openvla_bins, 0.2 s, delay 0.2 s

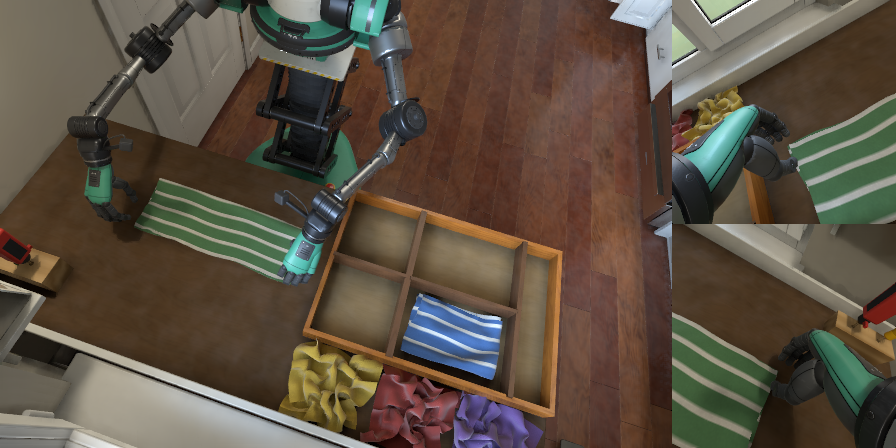R -539 -44 1062, 21 42 88, -26 89 -37, 34, tips 15 22 124, 21 72 126, 4 72 126, -13 72 121, -28 74 109. L -118 98 1020, -28 27 92, 35 -86 36, 35, tips 15 -22 124, 21 -71 125, 4 -72 126, -12 -72 122, -28 -74 109. Base. Camera 1764, 7 -47 -88

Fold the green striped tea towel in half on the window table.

131 126 131 126 117 115 36 128 132 128 128 125 128 128 125 128 128 123 128 128 123 128 123 124 131 127 127 117 30 128 122 128 128 132 128 128 132 128 128 132 128 128 132 128 128 128 128
